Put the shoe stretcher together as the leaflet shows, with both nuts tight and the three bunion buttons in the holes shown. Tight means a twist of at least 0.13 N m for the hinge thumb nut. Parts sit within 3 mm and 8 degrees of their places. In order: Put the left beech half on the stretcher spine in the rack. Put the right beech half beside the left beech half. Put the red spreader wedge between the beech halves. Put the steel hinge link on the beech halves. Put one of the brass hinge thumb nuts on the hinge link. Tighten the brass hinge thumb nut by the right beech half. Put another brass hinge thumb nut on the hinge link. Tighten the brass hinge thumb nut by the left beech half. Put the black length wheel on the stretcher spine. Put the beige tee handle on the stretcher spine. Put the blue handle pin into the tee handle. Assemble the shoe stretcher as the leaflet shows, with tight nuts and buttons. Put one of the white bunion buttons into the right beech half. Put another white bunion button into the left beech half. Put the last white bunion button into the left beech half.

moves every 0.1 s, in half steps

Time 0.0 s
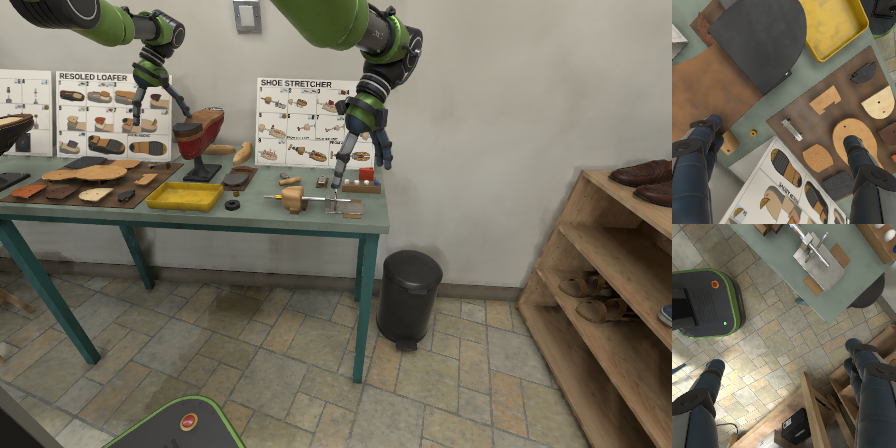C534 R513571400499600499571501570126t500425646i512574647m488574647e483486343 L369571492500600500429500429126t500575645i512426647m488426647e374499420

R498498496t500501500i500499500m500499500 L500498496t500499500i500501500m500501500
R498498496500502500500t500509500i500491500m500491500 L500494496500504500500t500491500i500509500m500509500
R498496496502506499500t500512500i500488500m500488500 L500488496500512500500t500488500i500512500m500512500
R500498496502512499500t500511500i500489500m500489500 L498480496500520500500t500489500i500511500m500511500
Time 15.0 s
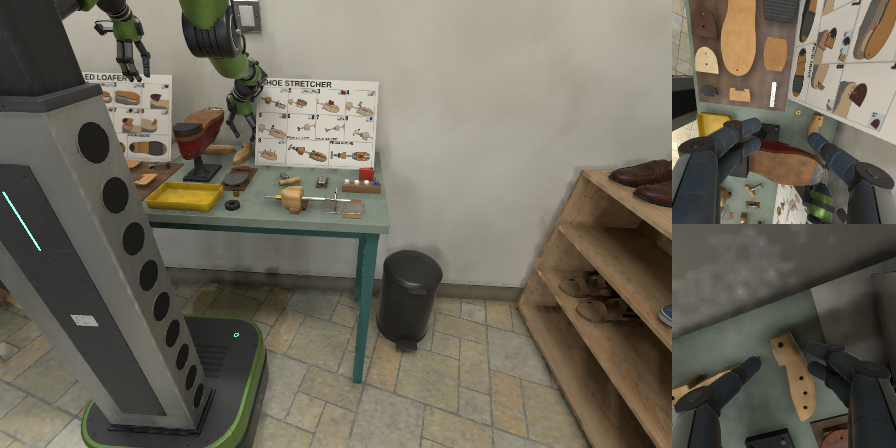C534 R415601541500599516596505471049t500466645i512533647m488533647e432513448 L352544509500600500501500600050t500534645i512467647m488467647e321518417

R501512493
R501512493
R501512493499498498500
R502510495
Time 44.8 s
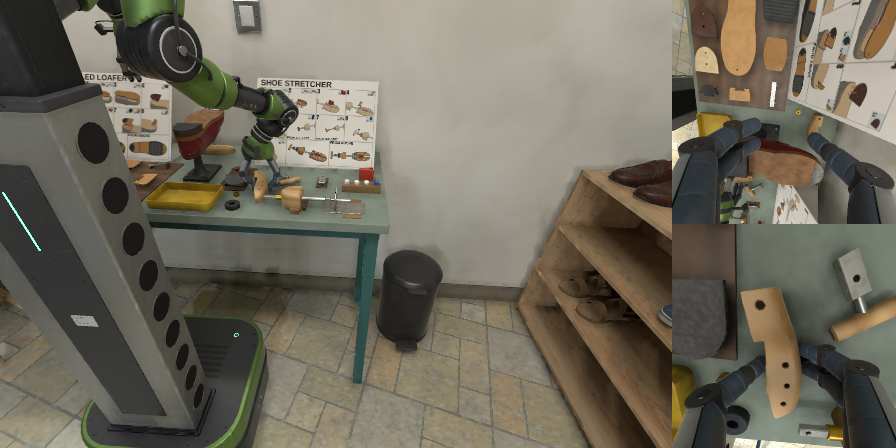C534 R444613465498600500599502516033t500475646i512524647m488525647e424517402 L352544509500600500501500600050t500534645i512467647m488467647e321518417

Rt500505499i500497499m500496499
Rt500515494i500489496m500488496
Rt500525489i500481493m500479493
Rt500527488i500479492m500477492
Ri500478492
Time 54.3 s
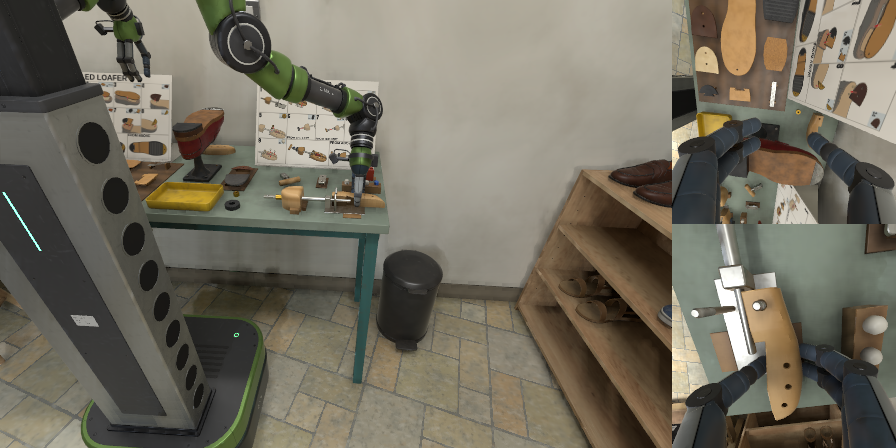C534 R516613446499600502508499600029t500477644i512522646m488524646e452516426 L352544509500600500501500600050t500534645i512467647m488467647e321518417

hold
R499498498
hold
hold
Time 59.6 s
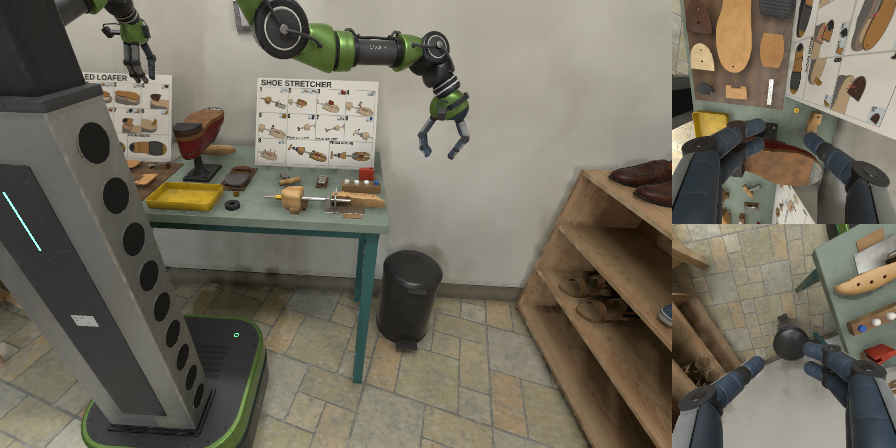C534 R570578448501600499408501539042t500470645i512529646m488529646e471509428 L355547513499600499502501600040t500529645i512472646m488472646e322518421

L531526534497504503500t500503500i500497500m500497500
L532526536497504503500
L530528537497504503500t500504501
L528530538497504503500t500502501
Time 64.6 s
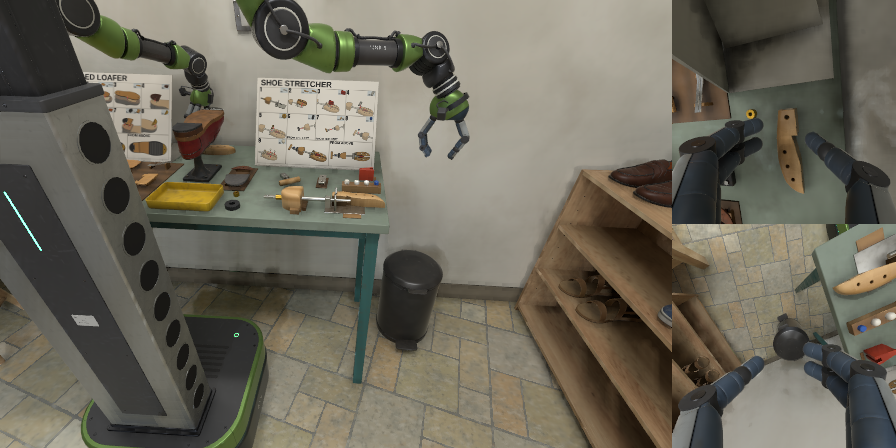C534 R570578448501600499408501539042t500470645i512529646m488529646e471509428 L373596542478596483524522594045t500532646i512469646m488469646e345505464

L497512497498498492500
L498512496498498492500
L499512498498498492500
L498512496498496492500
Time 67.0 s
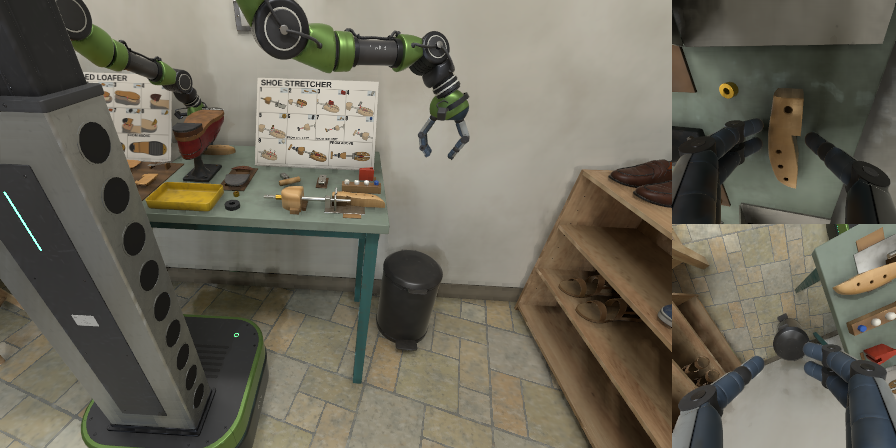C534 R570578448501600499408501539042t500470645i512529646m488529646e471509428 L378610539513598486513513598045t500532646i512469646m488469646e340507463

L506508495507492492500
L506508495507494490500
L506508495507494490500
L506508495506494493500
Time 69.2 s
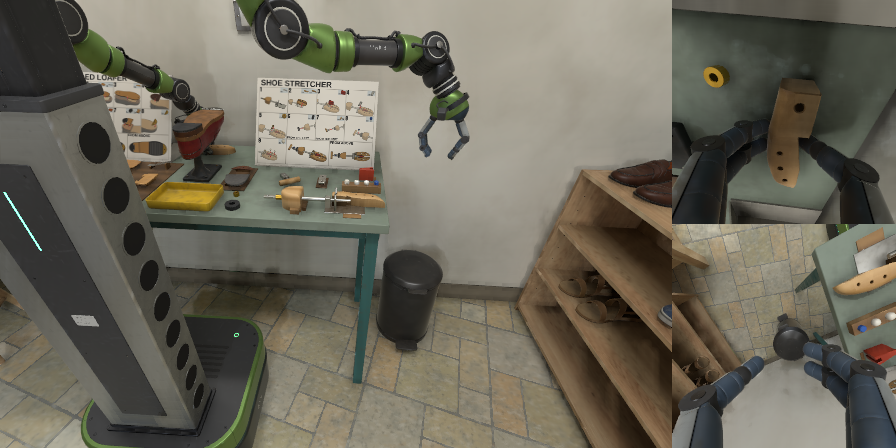C534 R570578448501600499408501539042t500470645i512529646m488529646e471509428 L381613538522597493506505600027t500522645i512478647m488477647e339509459

Lt500473487i500523491m500524491
hold
Lt500480492i500519494m500520493
Lt500482493i500516495m500518494
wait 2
L496496500499502503500
L492494502498504505500
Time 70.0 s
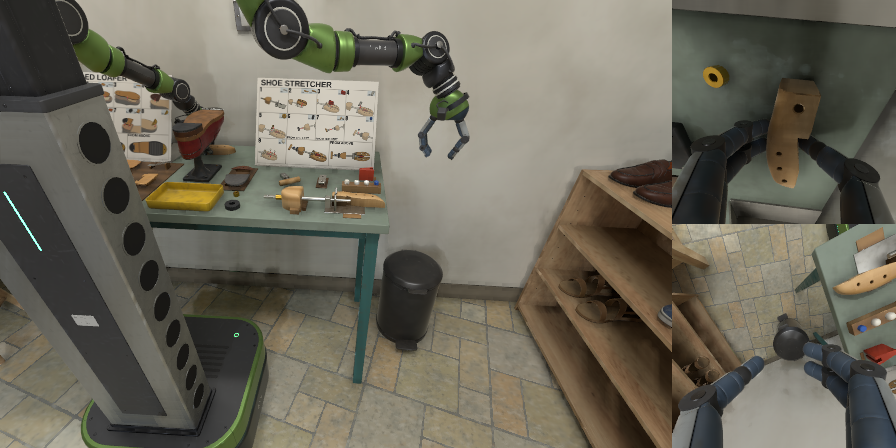C534 R570578448501600499408501539042t500470645i512529646m488529646e471509428 L381613539522597493506506600027t500521644i512478646m488477647e339508460

L488490503497508508500
L486486504493508510500
L485482507492510512500
L484480508493510514500t500481492i500518494m500519493
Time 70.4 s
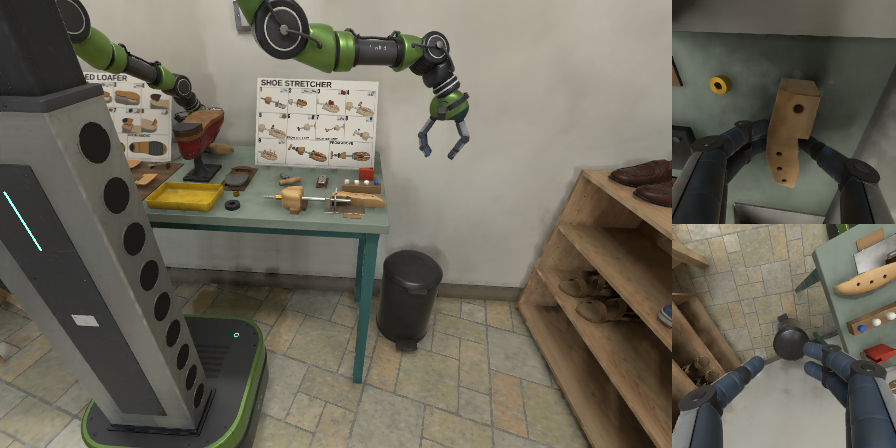C534 R570578448501600499408501539042t500470645i512529646m488529646e471509428 L379611540516598489510509599027t500521644i512478646m488477647e340507462

L484478508494512516500t500478491i500520493m500521492
L484476508494510516500t500475489i500522492m500523491
L485478505494510516500t500474488i500523491m500524491
L486480502496508515500
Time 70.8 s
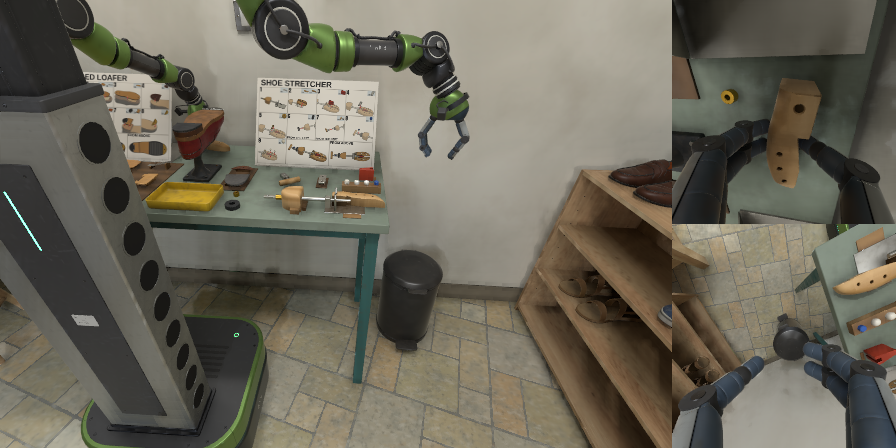C534 R570578448501600499408501539042t500470645i512529646m488529646e471509428 L376608541505599485516514598026t500521644i512478646m488477646e341506464

L490482502498506514500
L495484503499504512500
L496490502499504507500
hold
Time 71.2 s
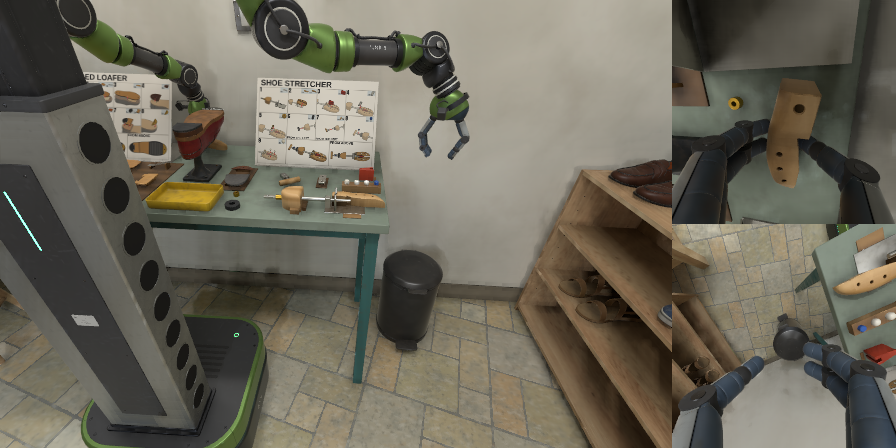C534 R570578448501600499408501539042t500470645i512529646m488529646e471509428 L374605542497599483518517597026t500521644i512479646m488477647e342505465

hold
hold
L497492497499500503500
L496486500499502507500
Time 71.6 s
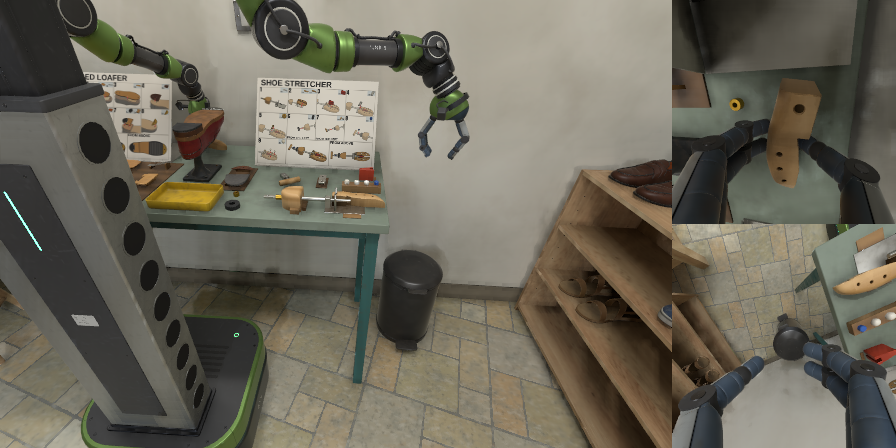C534 R570577448501600499408501539042t500470645i512529646m488529646e471509428 L374605542496598483518518597026t500521644i512479646m488477647e342505465

L495478503500504513500
L493474503501506517500
L493470503501506522500
L493468503502506523500
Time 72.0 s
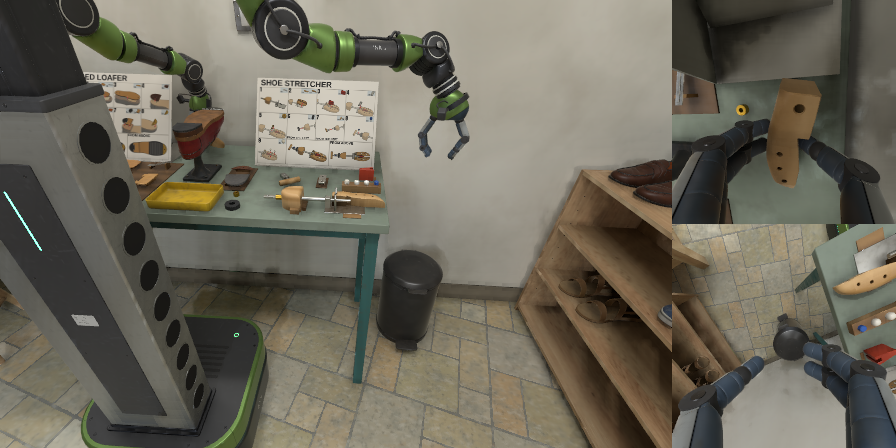C534 R570578448501600499408501539042t500470645i512529646m488529646e471509428 L373600543485597483519519596026t500521644i512479646m488477647e344505465

L495462503503506525500
L496456502505506524500
L497450499507504521500
L497446499508502516500
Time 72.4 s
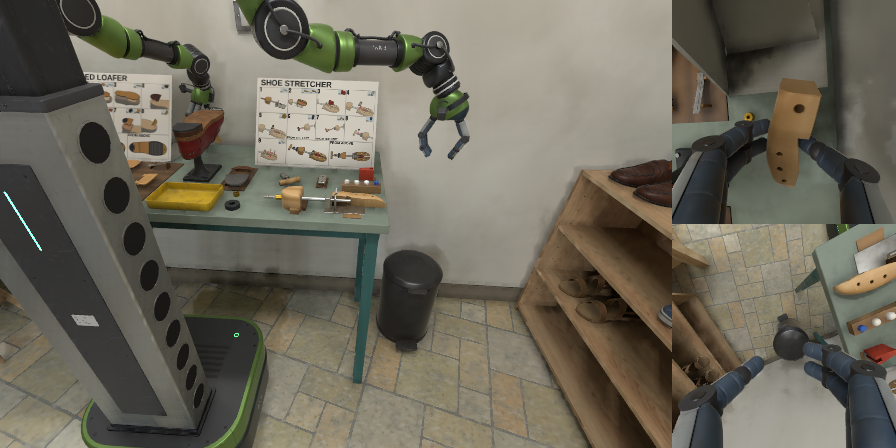C534 R570578448501600499408501539042t500470645i512529646m488529646e471509428 L372593544471595487520519596026t500521644i512479646m488477647e346505464

L496446500508500512500
L498444501508500507500
L499446498508498503500
L501446497507498501500
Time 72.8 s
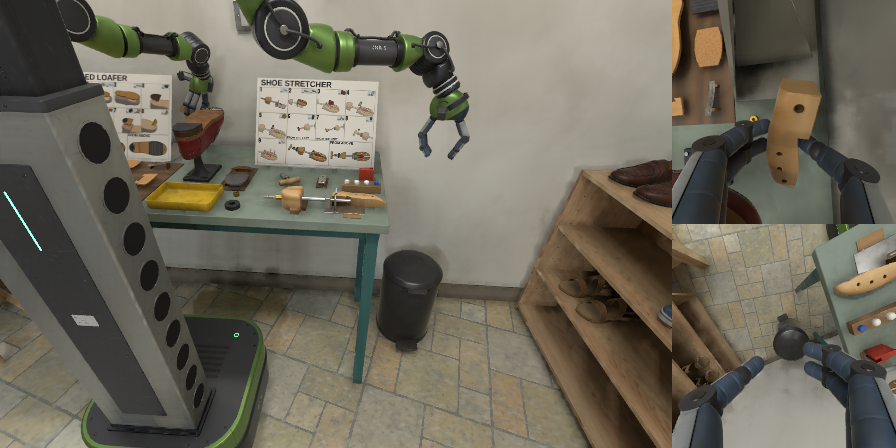C534 R570578448501600499408501539042t500470645i512529646m488529646e471509428 L372583544467594492518515597026t500521644i512479646m488477647e345507459

L504446498509496500500
L504448500509496500500
L506446499508498498500
L508446498506498499500
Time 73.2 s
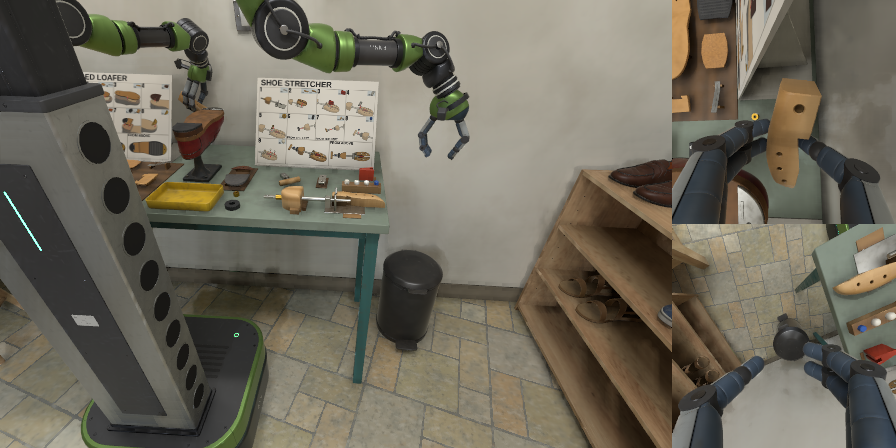C534 R570578448501600499408501539042t500470645i512529646m488529646e471509428 L374574544467594496517510598026t500521644i512479646m488477647e344509456

L505446497504498498500
L503448497502496499500
L500448496501496497500
L498448492500494496500
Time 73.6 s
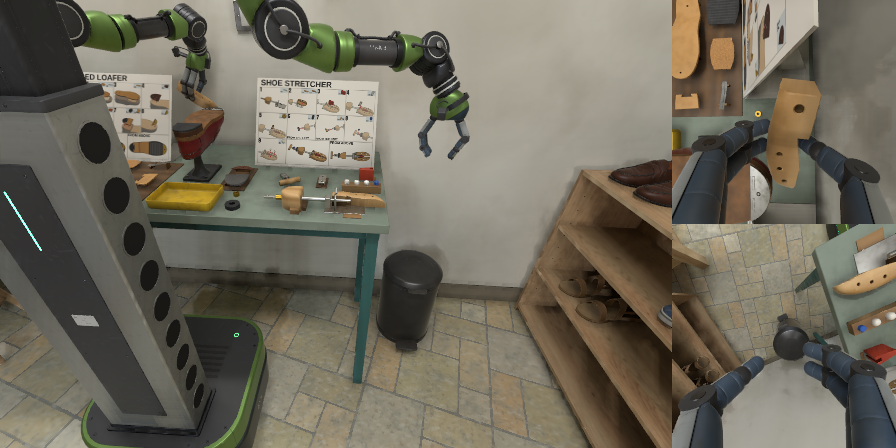C534 R570578448501600499408501539042t500470645i512529646m488529646e471509428 L375564544468595497515508599026t500521644i512479646m488477647e343510455

L499450483500492491500
L501454473501490488500
L500462462501486484500
L501470455501484482500
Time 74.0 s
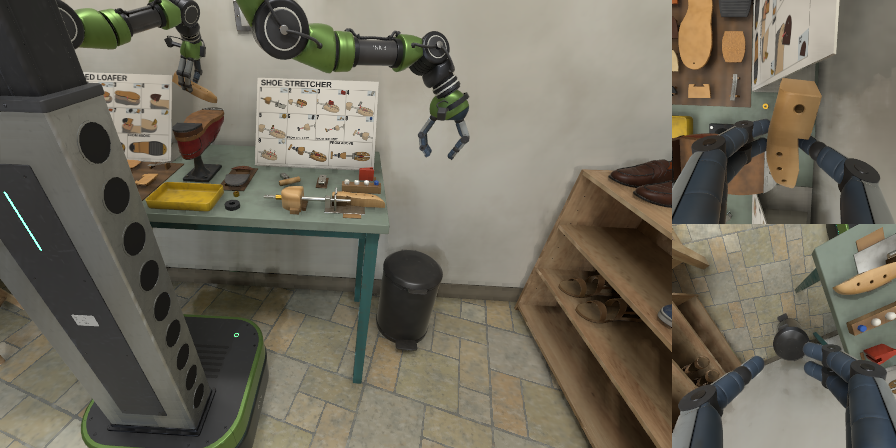C534 R570578448501600499408501539042t500470645i512529646m488529646e471509428 L375557539476597496508506599026t500521644i512479646m488477647e341511451

L500478452501484479500
L501484449501484479500
L502490446501484479500
L502494446502482481500t500475489m500525490
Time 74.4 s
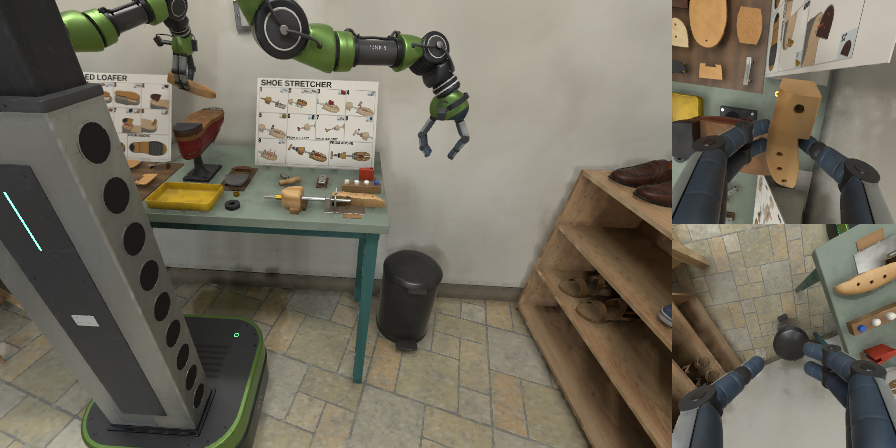C534 R570578448501600499408501539042t500470645i512529646m488529646e471509428 L376554530489599496499504600026t500521644i512479646m488477647e337514444

L502498446503480483500
L503500446503480483500
L503500446501480484500
L501500445501482484500
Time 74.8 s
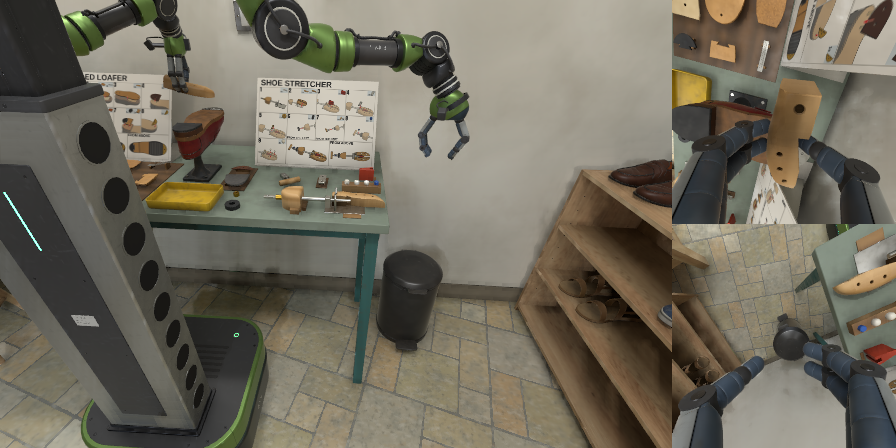C534 R570578448501600499408501539042t500470645i512529646m488529646e471509428 L377555520500600497487503599026t500521644i512479646m488477646e332517436

L500502447504482485500
L502504446504482485500
L502506446504482485500
L501506445502482486500
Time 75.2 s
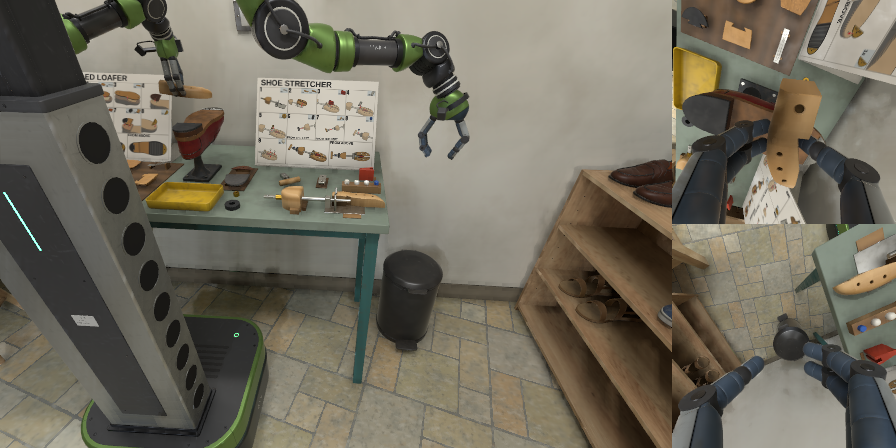C534 R570578448501600499408501539042t500470645i512529646m488529646e471509428 L378556511510600500476503597026t500521644i512479646m488477646e327518427

L501508449503484488500
L503508454501486488500
L500506462502488490500
L499504470501492493500
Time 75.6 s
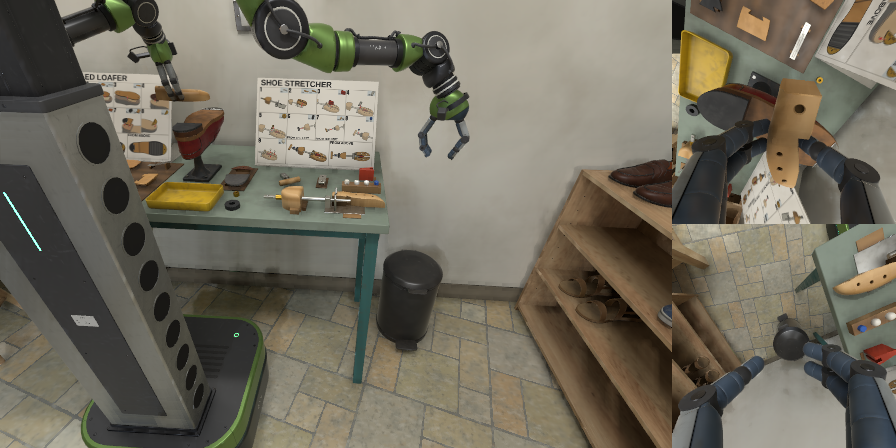C534 R570578448501600499408501539042t500470645i512529646m488529646e471509428 L378557503516599502468503595026t500521644i512479646m488477646e322518420

L498502481500494496500
hold
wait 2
R497498499
R496498502
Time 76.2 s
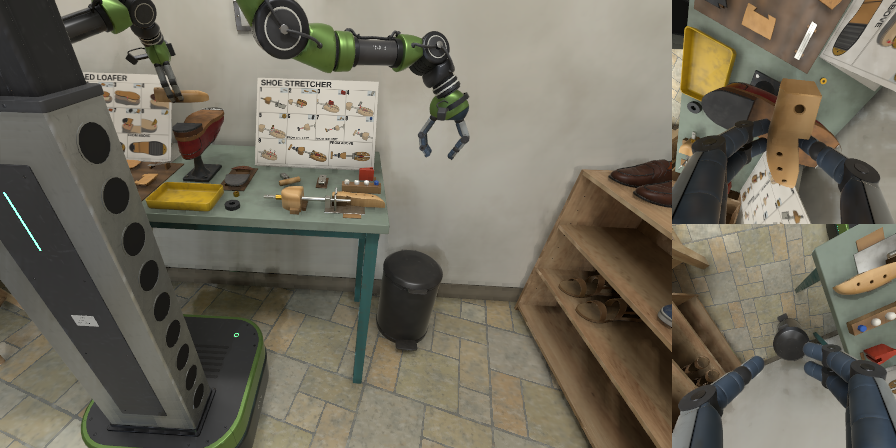C534 R570578448501600499408501539042t500470645i512529646m488529646e471509428 L379557502518598502466504594026t500521644i512479646m488477646e320518419

R494498505 B500498498
R489498510500498500500 B500497496
R486498513 B499496495
R482498519500496500500 B499495494
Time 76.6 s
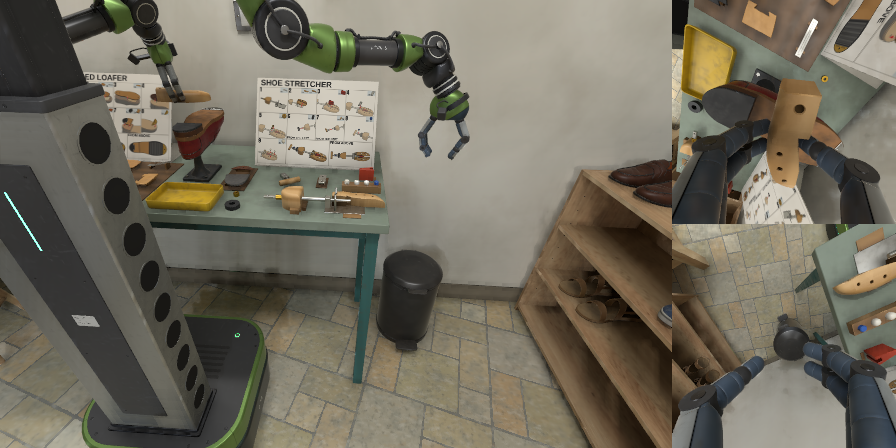C534 R570578448501600499408501539042t500470645i512529646m488529646e471510428 L380557502518598502467504594026t500521644i512479646m488477646e322518419

R480498523 B499494493
R475498527500496500500 B499493492
R470498531500496500500 B499492490
R468498535500494500500 B499491489
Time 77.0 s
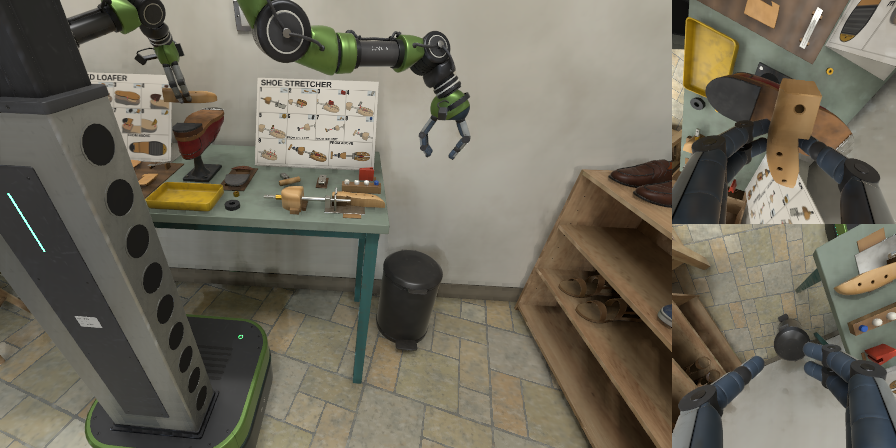C534 R570577448501600499408502539042t500470645i512529646m488529646e472511426 L386557501518598502469504595026t500521644i512479646m488477646e325518420

R465498538501494502500 B499491488
R463498544502494499500 B498490487
R457498546502494499500 B498488486
R455498550500492500500 B498487485
